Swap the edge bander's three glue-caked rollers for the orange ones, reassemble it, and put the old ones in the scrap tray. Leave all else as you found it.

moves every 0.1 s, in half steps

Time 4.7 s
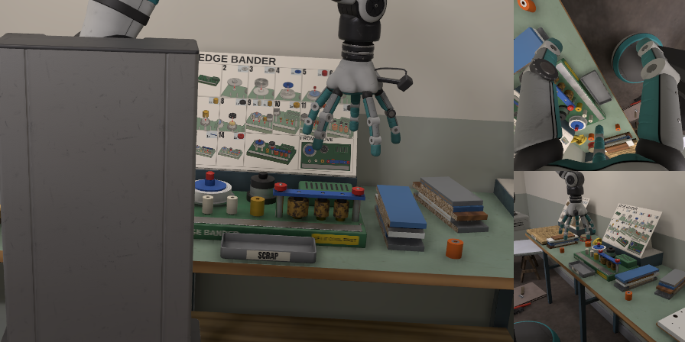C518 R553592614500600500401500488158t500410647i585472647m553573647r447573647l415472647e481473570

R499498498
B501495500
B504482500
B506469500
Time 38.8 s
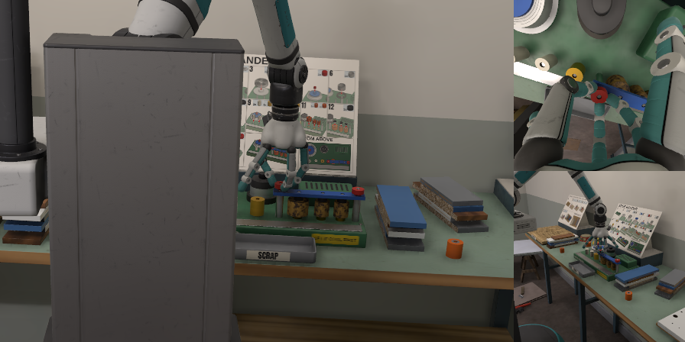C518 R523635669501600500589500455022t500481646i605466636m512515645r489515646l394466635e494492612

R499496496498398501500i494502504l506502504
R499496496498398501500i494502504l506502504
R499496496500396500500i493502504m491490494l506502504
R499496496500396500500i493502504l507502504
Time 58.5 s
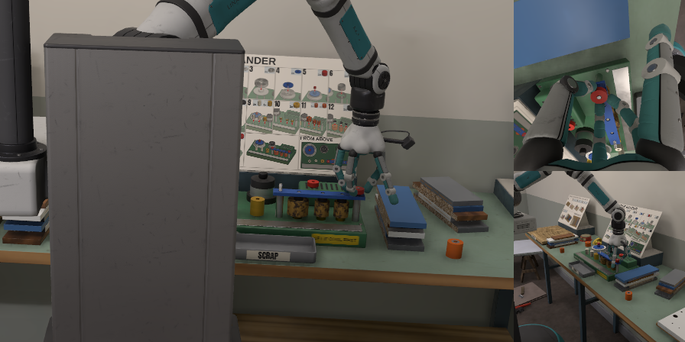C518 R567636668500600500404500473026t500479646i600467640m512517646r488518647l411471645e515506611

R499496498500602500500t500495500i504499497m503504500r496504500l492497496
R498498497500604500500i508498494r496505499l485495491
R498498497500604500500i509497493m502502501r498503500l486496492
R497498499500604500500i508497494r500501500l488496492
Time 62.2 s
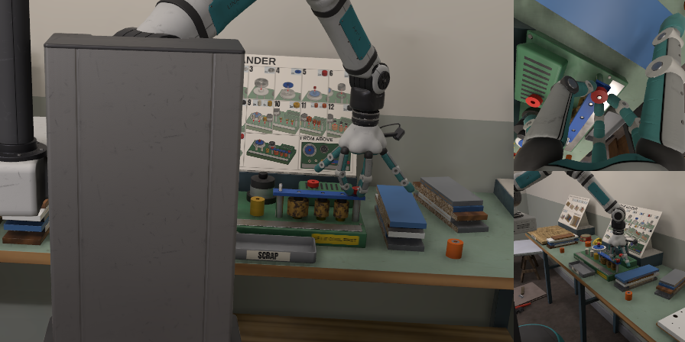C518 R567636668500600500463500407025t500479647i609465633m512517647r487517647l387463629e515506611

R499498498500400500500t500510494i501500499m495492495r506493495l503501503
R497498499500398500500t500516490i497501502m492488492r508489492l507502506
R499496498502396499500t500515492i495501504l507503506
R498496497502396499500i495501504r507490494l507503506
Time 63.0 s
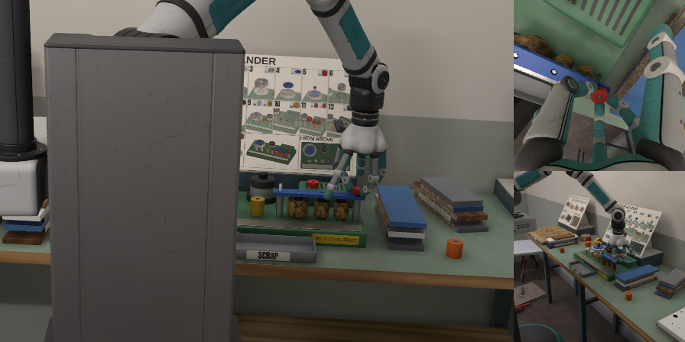C518 R567636668500600500593500464022t500481646i600468639m511516646r489516646l399467639e514506611

R498496497500396500500i495501503r506490494
R498496497500396500500
R498496497500396500500
R498496497500396500500i497501501m493488493
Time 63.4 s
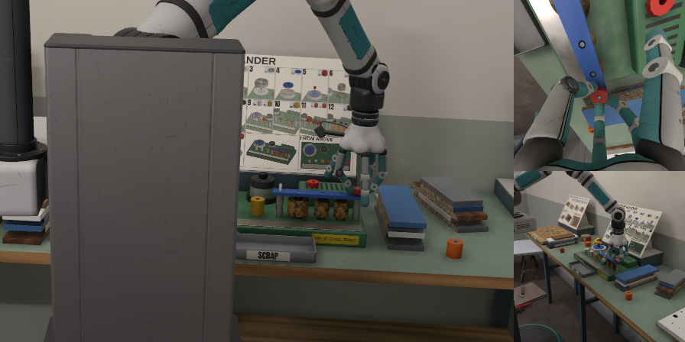C518 R567636668500600500591500542022t500481646i596469642m511516646r489516646l400468640e515506611

R498496497500398500500
R498496497500398500500t500514492i497501501
R498496497499396498500i496502502
R499496498499396498500
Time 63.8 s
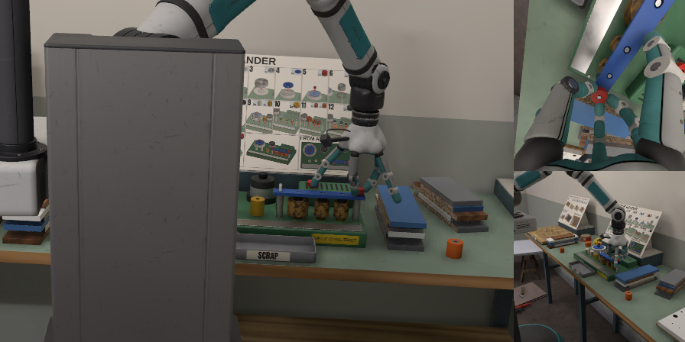C518 R567636668500600500534500594022t500481646i592470643m511516646r489516646l400468640e514506611

R499496498500396500500
R499496498500396500500
R499496498502398499500
R499496498502398499500
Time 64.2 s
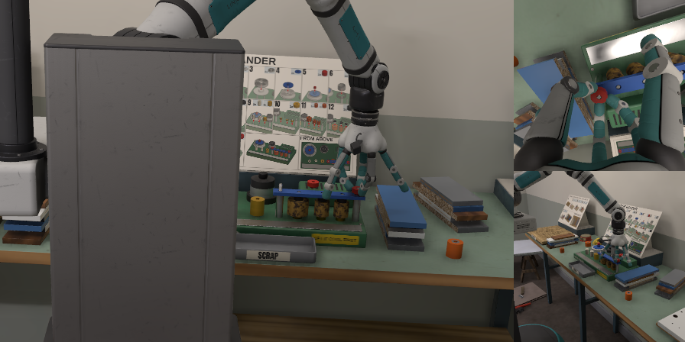C518 R567636668500600500465500594022t500481646i590471645m511516646r489516646l400468640e514506611

R499496498500396500500
R499496498500396500500
R499496498500396500500
R499496498500396500500
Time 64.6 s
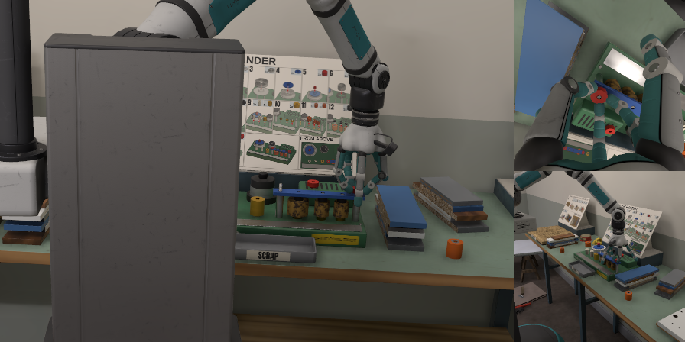C518 R567636668500600500409500541022t500481646i590471645m511516646r489516646l400468640e515506611

R499496498502396499500
R499496498502398499500
R499496498500398500500
R499496498500424500500
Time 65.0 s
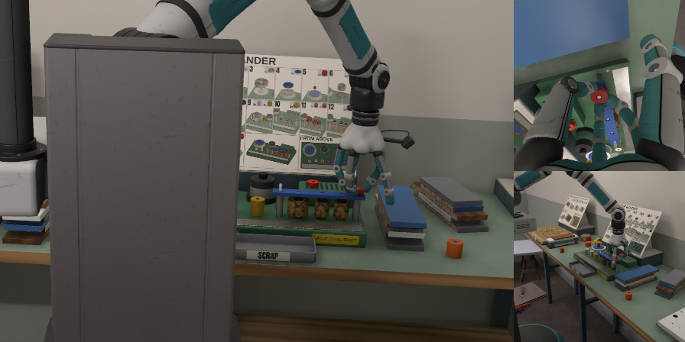C518 R567636668500600500407500464022t500481646i590471645m511516646r489516646l400468640e515507611

R499496498502466499500
hold
hold
Rt500510494i499500500m496491495r504493496
R499496498500502500500t500503499m499497499r501498499
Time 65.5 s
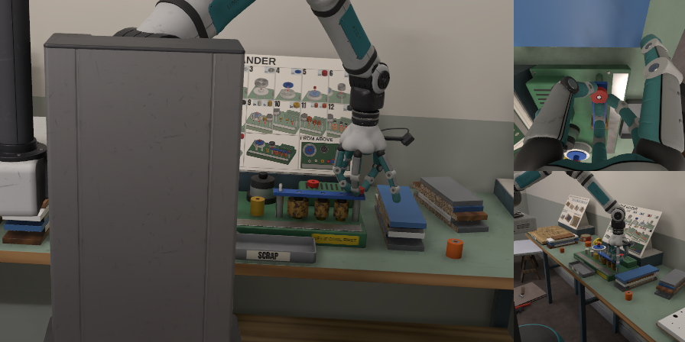C518 R567636668500600500419500442022t500481646i590471645m511516646r489516646l400468640e515506611

Rt500499500i501500500m500501500r500501500
R497496499500508500500i501500500
R496496498500544500500t500499500m500501500r499500500
R498498497500584500500m500500499r499500499
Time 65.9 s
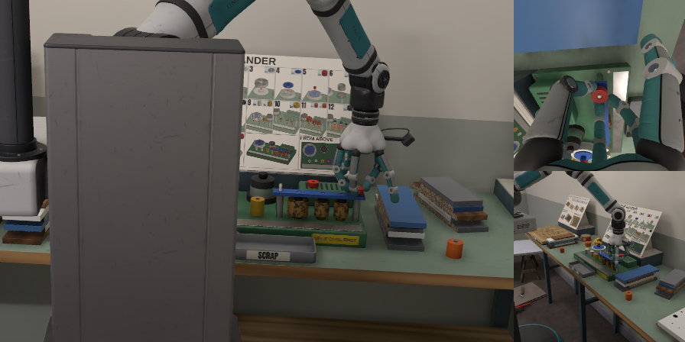C518 R567635668500600500411500455026t500479646i591471645m512517646r488517646l400468640e514506611

R498498497500600500500t500497499m502502499r497502499
R498498497500602500500t500496499m502503499
R499498498500604500500t500497499r498502500
R499498498500604500500t500498501i511496494m502502501r499502501l494498495
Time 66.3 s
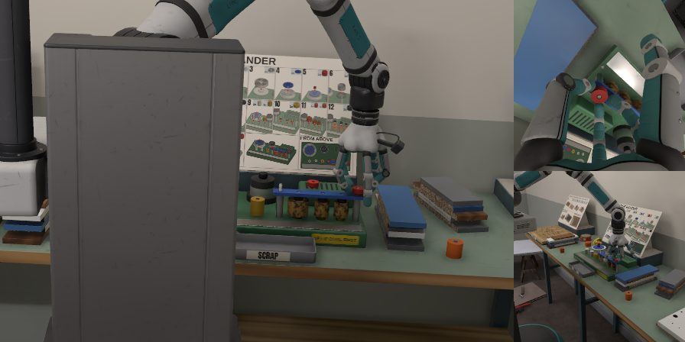C518 R567635668500600500405500531032t500476645i591471645m513520645r486519645l400468640e514506611

R498498497500604500500t500499501i513495492l491497493
R498498497500604500500t500499501i516494489l491497493
R499498498500602500500i513496490r499501501l492497493
R499498498500602500500i510497492l495498495
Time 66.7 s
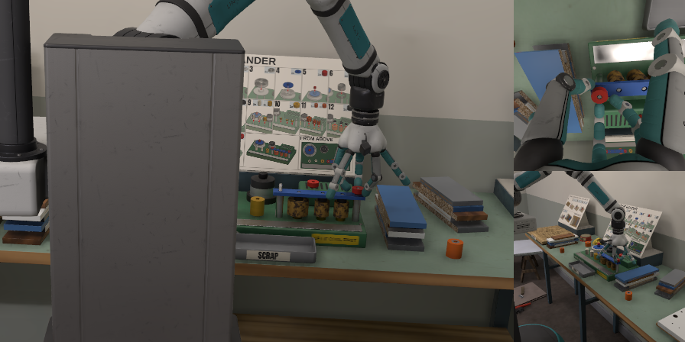C518 R567636668500600500456500590034t500475646i606465635m515521646r485520646l391465633e514506611

R497498499500604500500l496499496
R496498498500604500500t500499500i503499497
R498496497500602500500l497499498
R499496498500602500500
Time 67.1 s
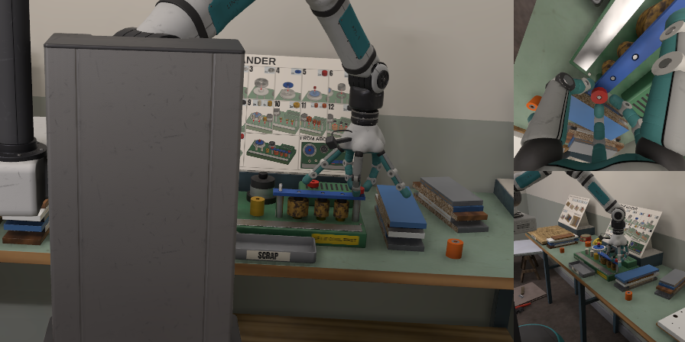C518 R566636668500600500533500594035t500474646i612464630m515521646r485521647l391465632e514506611

R499498498502604499500l496499496
R499498498502604499500l498499498
R499496498501602502500
R498498497501602502500
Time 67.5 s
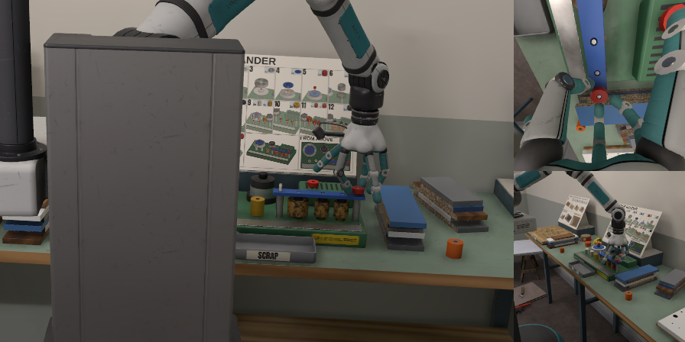C518 R567635668500600500591500542036t500474646i613464629m515521646r485521647l387463629e514506611

R498498497500604500500
R499496498500604500500
R499498498500602500500
R498498497500602500500
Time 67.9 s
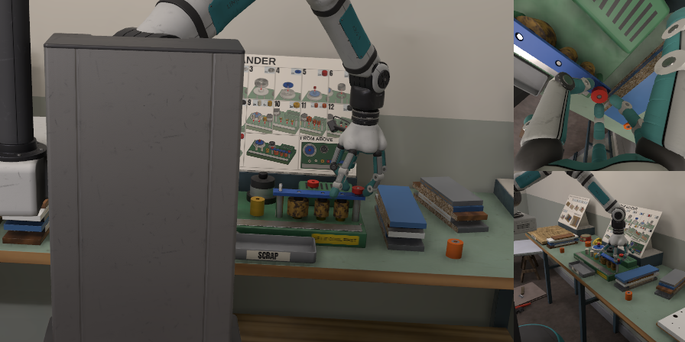C518 R567636668500600500594500465036t500474646i613464629m515521646r485521647l388463629e515506611

R499498498500604500500
R499496498500604500500
R498498497500602500500
R498498497502602499500
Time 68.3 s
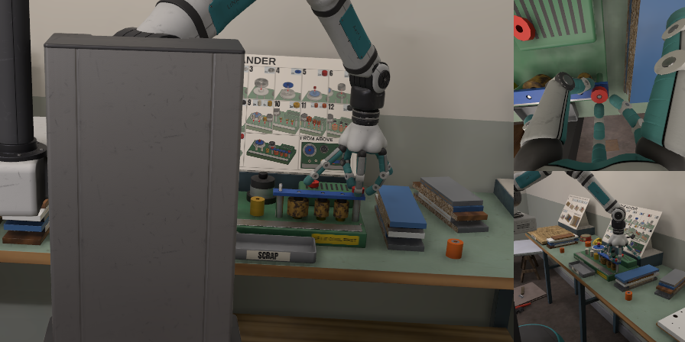C518 R567636668499600500540500408036t500474646i613464629m515521646r485521647l388463629e515506611

R499498498499604498500
R499496498500604500500
R497498499500602500500
R498498497500574500500
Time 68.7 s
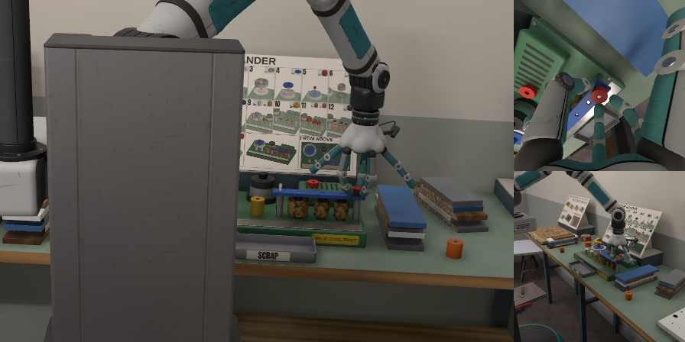C518 R567635668500600500463500407036t500474646i613464629m515521646r485521647l388463629e514506611

R498498497500532500500
R499496498
hold
Rr501500500
Rt500503500m498497500r503497500
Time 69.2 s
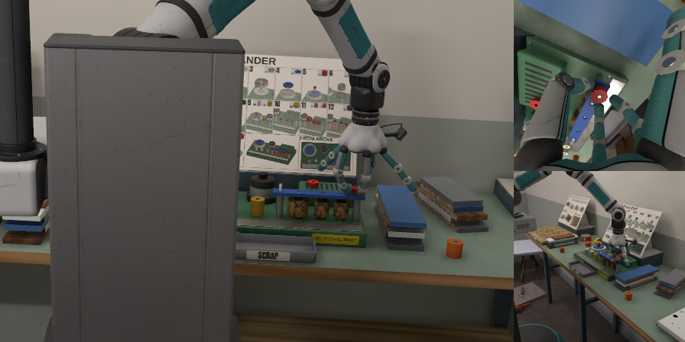C518 R567635668500600500450500413036t500474646i613464629m515521646r485521647l388463629e514506611

Rt500504500m497496500r503496500
Rt500504500r503496500
Rt500504500m497496500r503496500
R498498497502472499500t500504500m498496500r502496500
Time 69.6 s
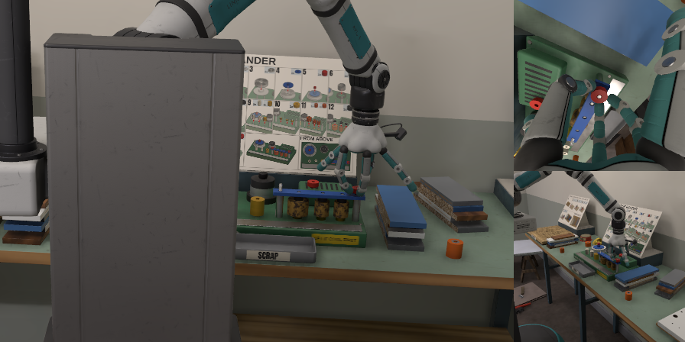C518 R567635668500600500450500413026t500478646i613464629m512517647r488517647l388463629e514506611

R499498498502428499500m499499500r501499500
R499498498499404498500t500505497i498500502m497496497r504496497l502501501
R499498498499398498500t500510494i494502505m495491494r507491494l505502504
R499498498500396500500t500514491m493487492r510488491l506502505
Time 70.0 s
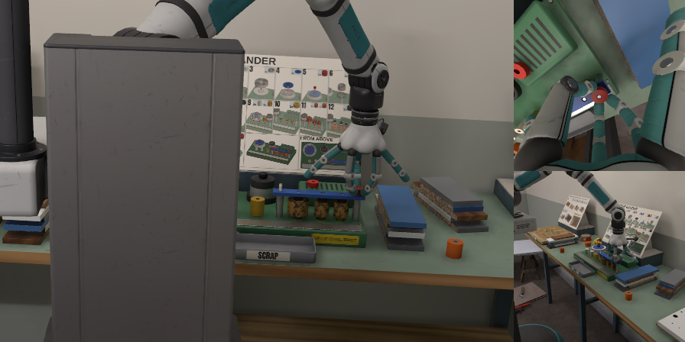C518 R567636668500600500513500401023t500480646i611464631m511516646r488515647l390464631e514506611

R499496498500396500500i494502505r509489492l506502505
R498496497500396500500i494502505r509489492l506502505
R499496498500396500500t500514493i494502505r509489493l506502505
R499496498500398500500i494502504l506502504
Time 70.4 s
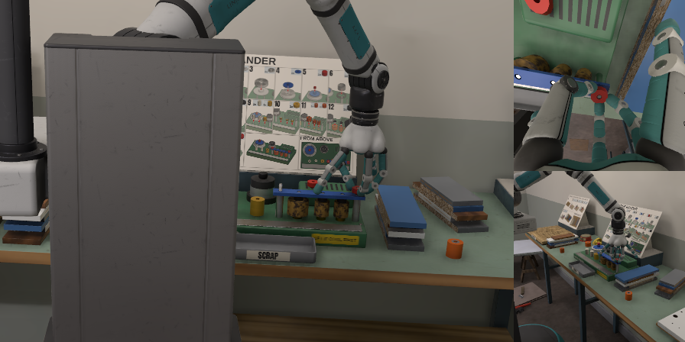C518 R567636668500600500580500440022t500481645i604466637m511515646r489515646l397466637e514506611

R499496498500398500500i494502504l506502504
R498496497500396500500i493502504l506502504
R498496497500396500500i493502504l507502504
R497496499500398500500i493502504l507502504
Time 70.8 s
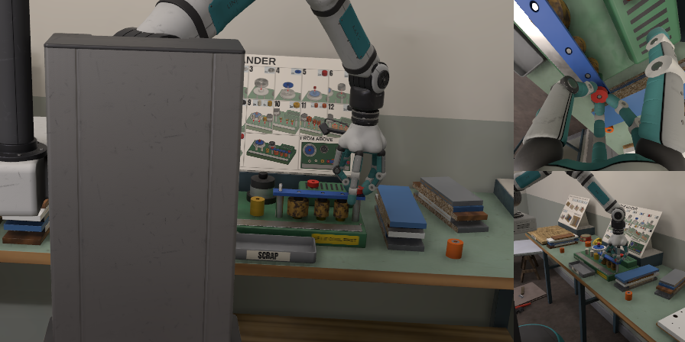C518 R567636668500600500599500516022t500481646i596469642m511515646r489515646l404469641e514506611

R496496498500398500500
R498496497500396500500i496502502l505502502
R498496497500396500500
R498496497500396500500
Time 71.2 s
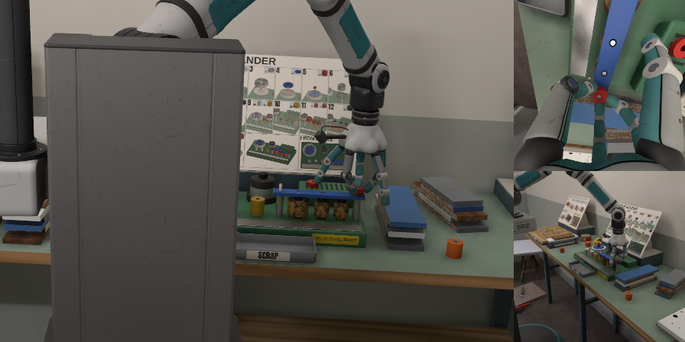C518 R567636668500600500558500581022t500481646i591471645m511516646r489515646l410471645e514506611

R498496497500396500500
R498496497500396500500
R498496497499398498500
R498496497499398498500
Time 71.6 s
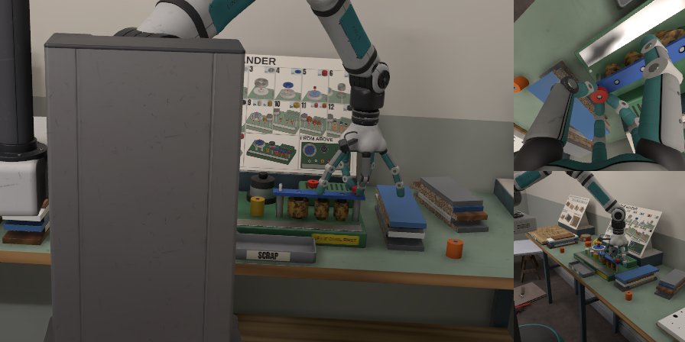C518 R567635668500600500483500598022t500481646i590471645m511516646r489515646l411471645e514506611

R498496497500396500500
R498496497500396500500
R498496497500396500500
R498496497500396500500
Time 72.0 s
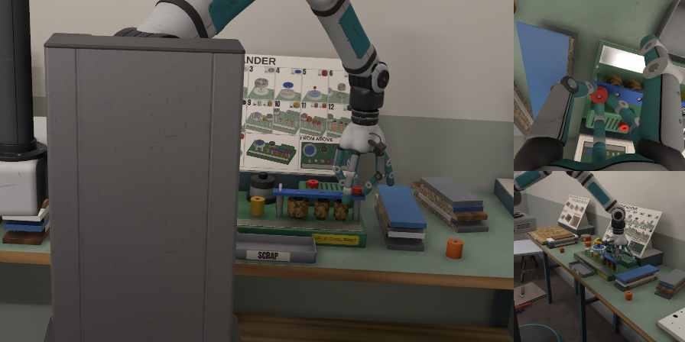C518 R567635668500600500417500556022t500481646i590471645m511516646r489515646l411471645e514506611

R499496498500398500500
R499496498500398500500
R498496497502396499500
R498496497502396499500
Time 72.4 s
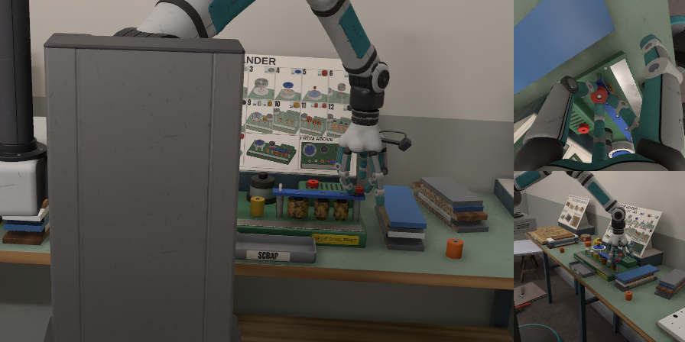C518 R567635668500600500400500491022t500481646i590471645m511516646r489515646l411471645e514506611

R499496498500410500500
R499496498500450500500
R499496498500484500500
hold
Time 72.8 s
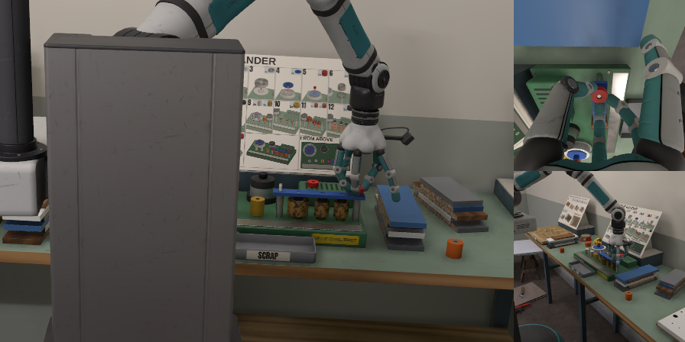C518 R567635668500600500419500442022t500481646i590471645m511516646r489515646l411471645e514506611

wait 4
R499494498
hold
hold
Rt500509495i499500500m495492496r505492495
Rt500502499i499500500m499498499r501498499
R499494498502502499500t500499500i501500500m500501500r500501500
R499496498502510499500i501500500r500501500
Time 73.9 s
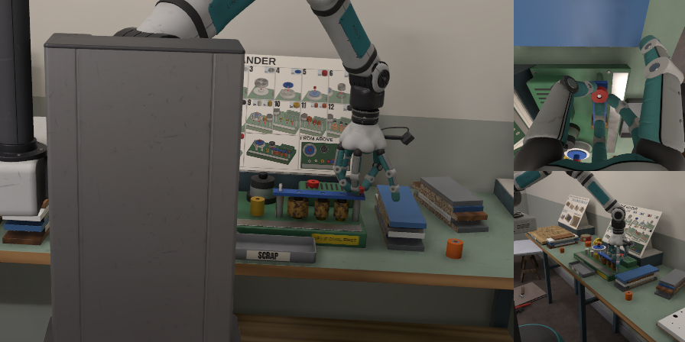C518 R567635668500600500418500442024t500480646i589471645m512517647r489516647l411471645e514506611

R498496497500544500500t500499500m500500499
R498498497500582500500m500500499r499500499
R499498498500600500500t500496499i501499499m502503499r497502499l498499499
R497498499500604500500t500496499m503504499r496503499
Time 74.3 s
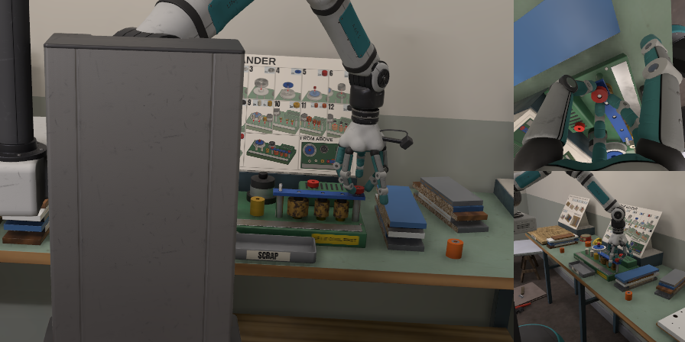C518 R567635668500600500402500482027t500479646i590471645m512518646r488518647l411471645e514506611

R496498498500604500500t500497500m502503500r498503500
R498498497500604500500i510497495r498502501l490497495
R498498497500604500500t500499501i515495491l485495491
R498498497500602500500i515495490m501500501l485495490
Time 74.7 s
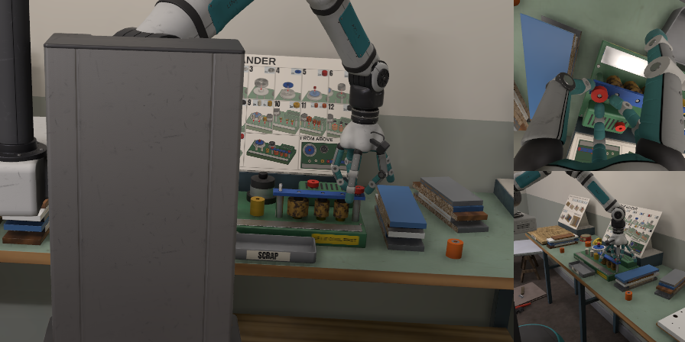C518 R567635668500600500425500566035t500475646i599468640m515521646r485521647l402468641e514506611

R499498498501602502500i511496492l487496490
R499498498501604502500i509497493l491497493
R498498497500604500500i506498495
R499498498500602500500i503499497l496499497
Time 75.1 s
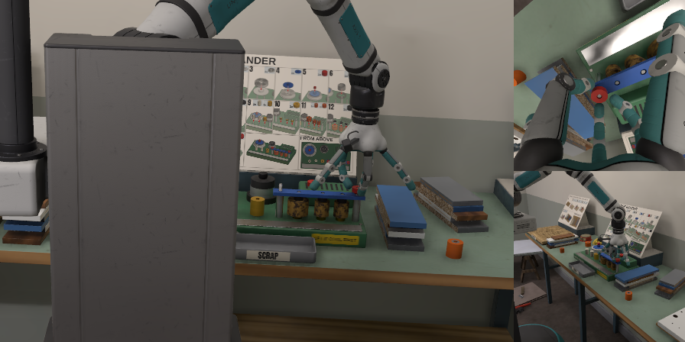C518 R567635668500600500494500600036t500475646i611464631m515521647r485521647l389464631e514506611

R499498498500602500500
R498498497500604500500
R497496499500604500500i503499497
R499496498500602500500
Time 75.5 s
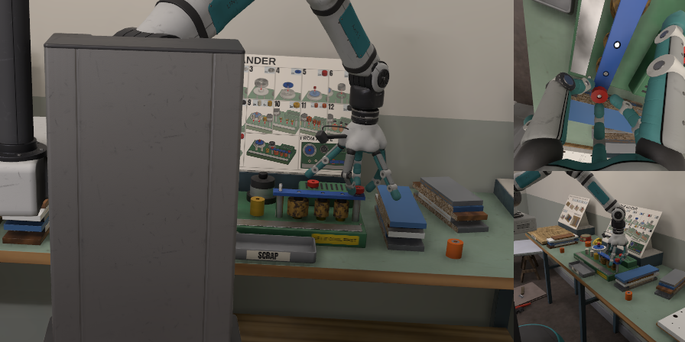C518 R567635668500600500567500574036t500475646i610464632m515521647r485521647l387463629e514506611

R499498498500602500500
R498498497502604499500
R498498497502604499500
R499496498500602500500
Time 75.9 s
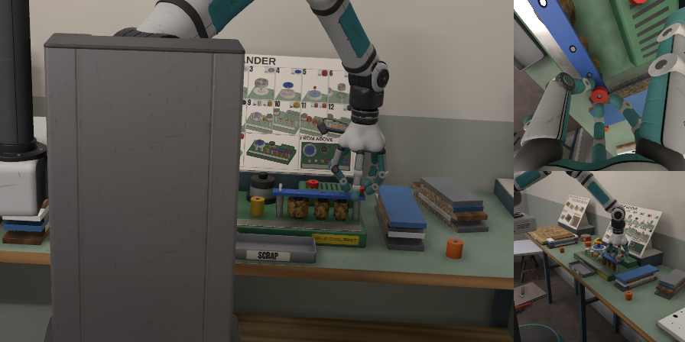C518 R567635668500600500600500504036t500475646i612464630m515521647r485521647l387463629e514506611

R499498498500602500500
R499498498500604500500
R498498497500604500500
R498496497502602499500
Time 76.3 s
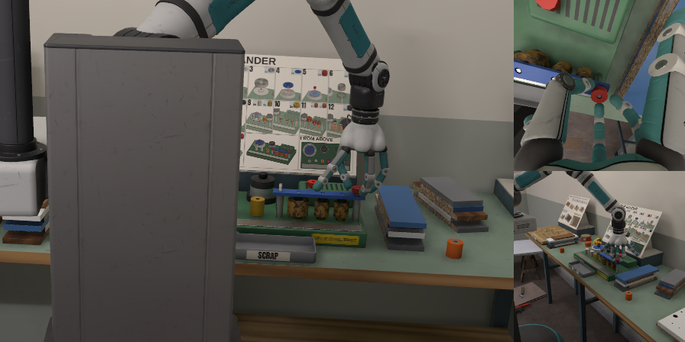C518 R567635668500600500572500431036t500475646i612464630m515521647r485521647l387463629e514506611

R498496497502602499500
R499498498500604500500
R497498499500604500500
R497498499500602500500
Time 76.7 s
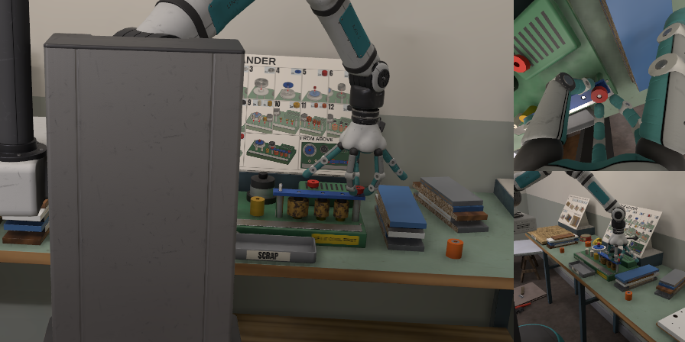C518 R567635668500600500511500401036t500475646i612464630m515521647r485521647l387463629e514506611

R499496498502602499500
R498498497502576499500
R498498497500534500500
hold
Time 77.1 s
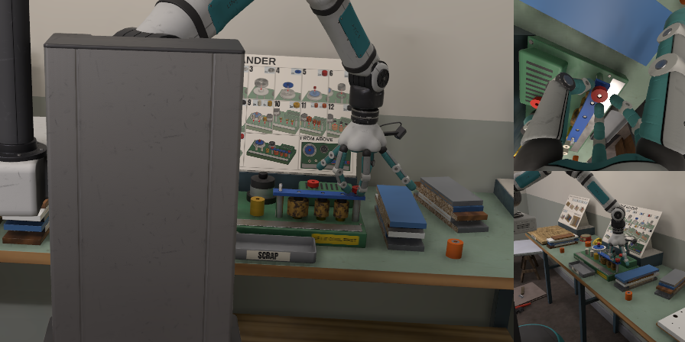C518 R567635668500600500449500414036t500475646i612464630m515521647r485521647l387463629e514506611

hold
Ri501500499r501499500
Rt500503500m497497500r503496500
R499498498500498500500t500504500m497496500r504495500
Rt500504501m497496500
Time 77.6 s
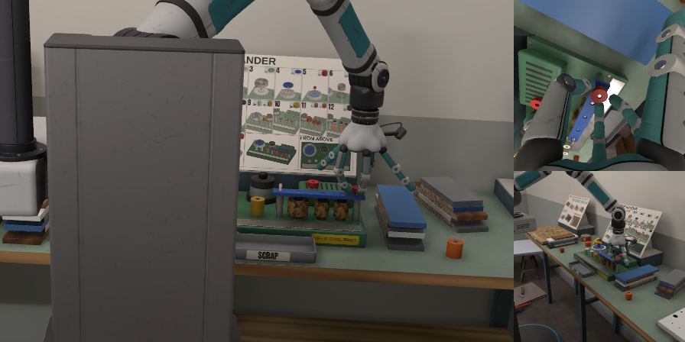C518 R567635668500600500450500413030t500477646i611464631m514519647r487518647l387463629e514506611

R499498498500492500500t500504500m497495499r503496499
R499496498502456499500m499498500r501499499
R499496498502416499500t500504498i501499499m498497498r503496498l501500501
R499496498500400500500t500508495i499500501m496493495r506493495l504501503
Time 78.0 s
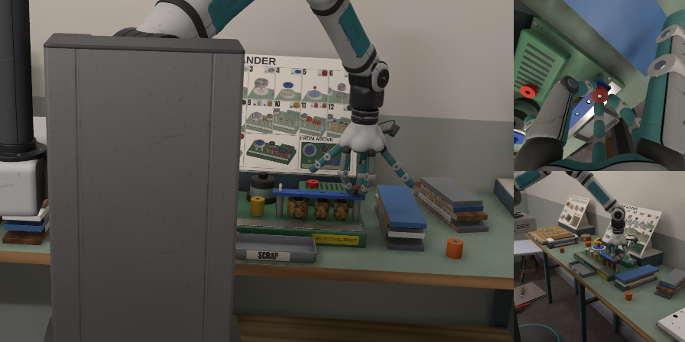C518 R567635668500600500482500402025t500480647i611464631m512517647r488516647l387463629e514506611

R499498498500396500500t500513492i496501504m493488492r509489492l507502506
R499498498500396500500t500514492i493502506m493488492r510488492
R499496498500396500500i493503506m493488493l506502505
R499496498500396500500i494502505r509489493l506502505
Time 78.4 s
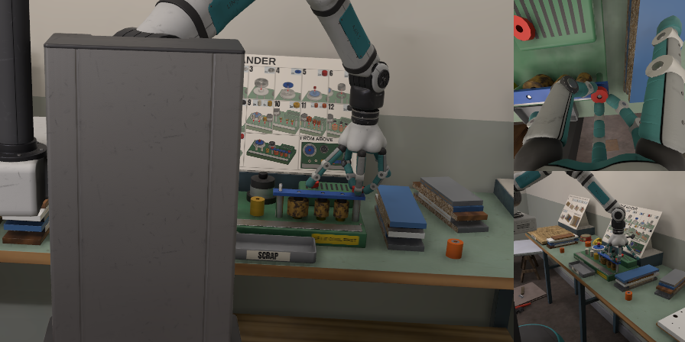C518 R567635668500600500558500418022t500481645i605466636m511516645r489515646l394465635e514506611

R499496498502398499500i495502504l506502505
R499496498502398499500l506502504
R499496498500396500500
R499496498500396500500
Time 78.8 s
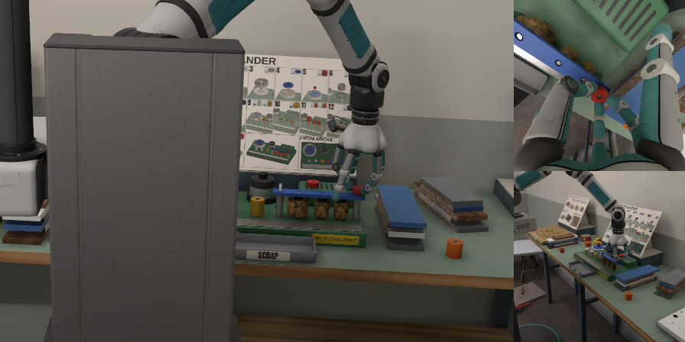C518 R567635668500600500599500484022t500481645i601467639m511516645r489515646l401468640e514506611

R499496498500396500500i499500501l504501502
R499496498500396500500l505502503
R497496499500398500500
R496496498500398500500l505502502
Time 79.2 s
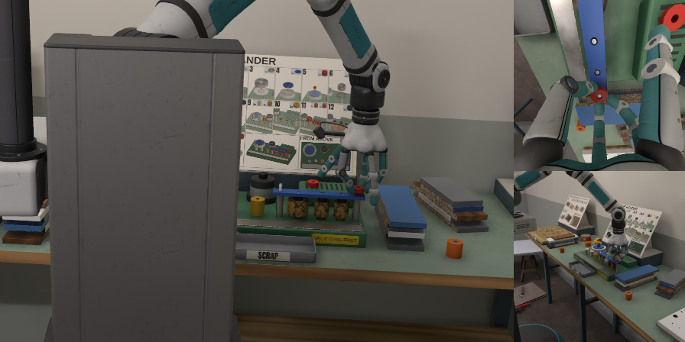C518 R567635668500600500581500559022t500481645i599468640m511516645r489515646l405469643e514506611

R498496497500396500500
R498496497502396499500
R498496497502396499500l502501501
R498496497499396498500
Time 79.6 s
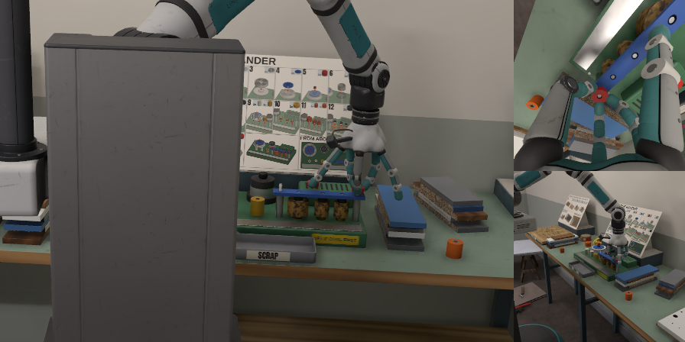C518 R567635668500600501514499599022t500481645i599468640m511516646r489515646l409471644e514506611

R496496498499398498500
R496496498500398500500
R498496497500396500500
R498496497500396500500
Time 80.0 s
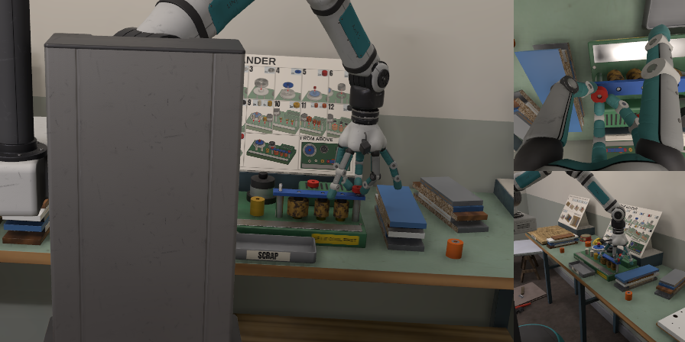C518 R567635668500600500439500579022t500481645i599468640m511516646r489515646l410471645e514506611

R498496497500396500500
R498496497500396500500
R498496497500398500500
R499496498500398500500
